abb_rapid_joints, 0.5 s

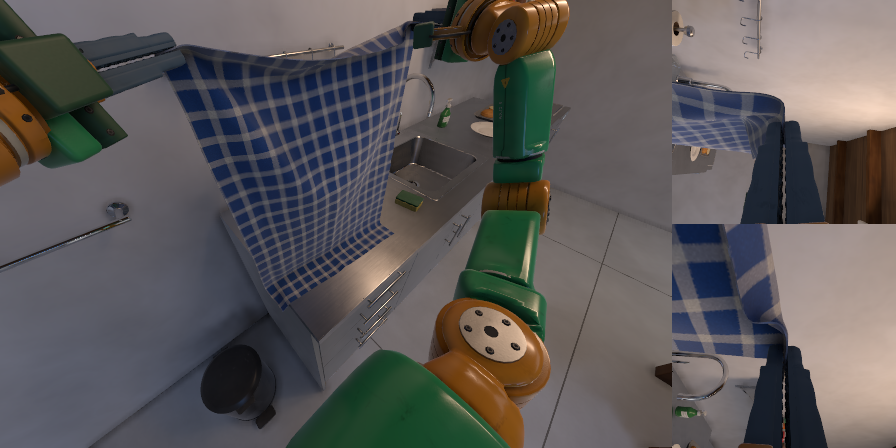R joints 78 79 -13 84 -129 66 -80, 419 -538 1472, 89 -46 -2, 1 -2 100, 2. L joints 103 20 -58 103 54 -48 -27, 422 -115 1466, 59 -81 3, 20 18 96, 2. Torso joints 931. Head -42 45. Camera 114 -58 1502, 52 -47 -71, -67 -74 0
T_ROB_R: MoveAbsJ [77.9,79.1,-13.3,83.7,-128.8,65.7,-80.0], vmax, fine, tool0;
T_ROB_R: g_MoveTo 1.9;
T_ROB_L: MoveAbsJ [102.9,20.3,-57.7,103.4,54.1,-47.7,-27.1], vmax, fine, tool0;
T_ROB_L: g_MoveTo 1.9;
Set_torso [931.0];
Set_head [-42.1,45.0];

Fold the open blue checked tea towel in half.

T_ROB_R: MoveAbsJ [77.8,79.2,-13.3,83.8,-128.9,65.6,-80.0], vmax, fine, tool0;
T_ROB_R: g_MoveTo 2.4;
T_ROB_L: MoveAbsJ [102.9,20.4,-57.7,103.4,54.0,-47.7,-27.1], vmax, fine, tool0;
T_ROB_L: g_MoveTo 2.9;
Set_head [-41.9,44.9];
